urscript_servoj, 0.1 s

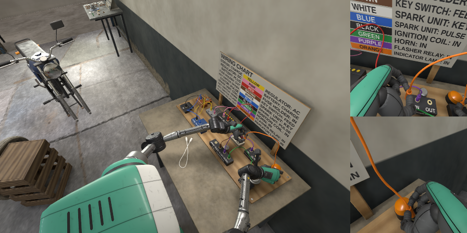R joints 82 -10 -82 37 12 -60 137, 759 71 54, 62 38 -69, 58 -81 7, 0, tips 19 35 106, 19 56 107, 7 45 63, -10 43 56, -22 42 51. L joints 58 46 -36 87 52 -53 68, 700 244 136, 33 -61 -72, -88 -47 0, 2, tips 18 -34 107, 19 -56 108, 7 -45 63, -10 -42 56, -22 -42 51. Torso joints 209. Base. Camera 167 -188 984, 21 66 -72, 92 -39 -8
servoj([1.4317, -0.1756, -1.4332, 0.6423, 0.2072, -1.0490, 2.3933]) # right
rq_move(255) # right
set_thumb([0.019, 0.035, 0.106]) # right
set_index([0.019, 0.056, 0.107]) # right
set_middle([0.007, 0.045, 0.063]) # right
set_ring([-0.010, 0.043, 0.056]) # right
set_little([-0.022, 0.042, 0.051]) # right
servoj([1.0210, 0.8069, -0.6276, 1.5132, 0.9069, -0.9303, 1.1822]) # left
rq_move(250) # left
set_thumb([0.018, -0.034, 0.107]) # left
set_index([0.019, -0.056, 0.108]) # left
set_middle([0.007, -0.045, 0.063]) # left
set_ring([-0.010, -0.042, 0.056]) # left
set_little([-0.022, -0.042, 0.051]) # left
set_torso([0.209])
set_base([0.000, 0.000, 0.0000])

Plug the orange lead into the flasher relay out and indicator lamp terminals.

servoj([1.4266, -0.1801, -1.4352, 0.6335, 0.2032, -1.0435, 2.3966]) # right
set_thumb([0.020, 0.052, 0.097]) # right
set_index([0.023, 0.039, 0.094]) # right
set_ring([-0.010, 0.044, 0.055]) # right
set_little([-0.021, 0.042, 0.051]) # right
servoj([1.0216, 0.8062, -0.6277, 1.5119, 0.9072, -0.9303, 1.1815]) # left
rq_move(255) # left
set_thumb([0.019, -0.052, 0.097]) # left
set_index([0.023, -0.038, 0.094]) # left
set_middle([0.007, -0.046, 0.063]) # left
set_ring([-0.010, -0.043, 0.056]) # left
set_little([-0.021, -0.041, 0.051]) # left
set_base([0.000, 0.000, 0.0002])
